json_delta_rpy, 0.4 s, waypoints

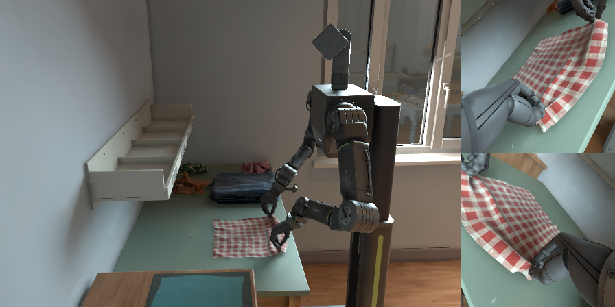R 293 -158 36, 0 0 -100, 93 37 0, 0, tips 13 28 104, 17 39 104, 3 37 105, -10 38 102, -23 40 92. L 271 97 32, 0 0 -100, -94 35 0, 0, tips 13 -38 102, 17 -46 104, 3 -46 104, -10 -43 102, -23 -45 92. Base. Camera 453 1501 867, 0 -95 -31, -100 0 -2

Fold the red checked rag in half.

{"right": {"position": {"x": 3.4, "y": 0.5, "z": 11.8}, "rotation": {"roll": 0.0, "pitch": 0.1, "yaw": -0.5}, "grip": 0.01, "thumb": {"thumb_x": 0.9, "thumb_y": 11.8, "thumb_z": -4.1}, "index": {"index_x": -0.6, "index_y": -6.8, "index_z": -3.1}, "middle": {"middle_x": 0.4, "middle_y": -3.4, "middle_z": -1.8}, "ring": {"ring_x": 0.0, "ring_y": 0.7, "ring_z": 0.0}, "little": {"little_x": 0.6, "little_y": 0.7, "little_z": -0.1}}, "left": {"position": {"x": 4.3, "y": 0.7, "z": 13.5}, "grip": 0.01, "thumb": {"thumb_x": 1.0, "thumb_y": -4.8, "thumb_z": -1.9}, "index": {"index_x": -0.3, "index_y": 4.7, "index_z": -1.8}, "middle": {"middle_x": 0.0, "middle_y": 2.0, "middle_z": 0.0}, "ring": {"ring_x": 0.0, "ring_y": 0.2, "ring_z": 0.0}, "little": {"little_x": 0.1, "little_y": 0.1, "little_z": 0.0}}}
